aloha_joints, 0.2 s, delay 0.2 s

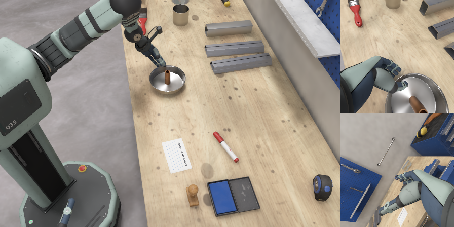R joints 135 51 34 100 -25 -18 44, 569 -119 340, -4 99 15, 93 9 -35, 81, tips 13 -10 103, 18 89 104, 3 90 105, -11 90 102. L joints 132 26 -77 130 -46 17 88, 246 565 50, 74 4 -68, 56 -60 58, 29, tips 12 -18 104, 18 -60 105, 3 -60 105, -11 -61 102. Torso joints 751. Camera 807 -194 928, -35 50 -79, 82 57 0
[2.310, 0.447, -1.342, 2.260, -0.797, 0.293, 1.542, 0.36, 0.012, -0.018, 0.104, 0.018, -0.060, 0.105, 0.003, -0.060, 0.105, -0.011, -0.061, 0.102, 2.351, 0.893, 0.585, 1.747, -0.437, -0.317, 0.764, 1.00, 0.013, -0.010, 0.103, 0.018, 0.089, 0.104, 0.003, 0.090, 0.105, -0.011, 0.090, 0.102, 0.751]

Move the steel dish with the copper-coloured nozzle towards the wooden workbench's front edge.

[2.464, 0.370, -1.631, 2.253, -0.904, 0.043, 1.449, 0.64, 0.012, -0.007, 0.104, 0.018, -0.072, 0.105, 0.003, -0.072, 0.105, -0.011, -0.072, 0.102, 2.350, 0.893, 0.585, 1.746, -0.438, -0.317, 0.764, 1.00, 0.013, -0.010, 0.103, 0.018, 0.089, 0.104, 0.003, 0.090, 0.105, -0.011, 0.090, 0.102, 0.751]
